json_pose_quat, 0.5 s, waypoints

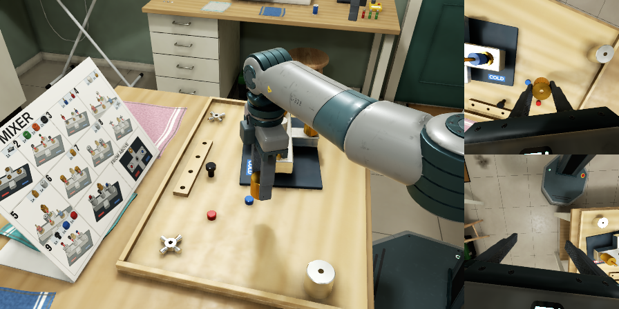R 475 -214 265, 0 0 -100, 0 100 0, 128. L 506 479 112, 1 1 -100, -63 78 0, 45. Base. Camera 300 1063 687, 33 -71 -63, -91 -42 0
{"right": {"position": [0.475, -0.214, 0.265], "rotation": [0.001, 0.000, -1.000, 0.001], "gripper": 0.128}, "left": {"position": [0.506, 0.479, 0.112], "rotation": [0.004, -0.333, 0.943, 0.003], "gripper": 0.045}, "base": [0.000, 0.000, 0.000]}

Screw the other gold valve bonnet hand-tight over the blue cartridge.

{"right": {"position": [0.476, -0.214, 0.264], "rotation": [0.001, 0.000, -1.000, 0.000]}, "left": {"position": [0.520, 0.354, 0.204], "rotation": [0.004, -0.661, 0.751, 0.002], "gripper": 0.036}}
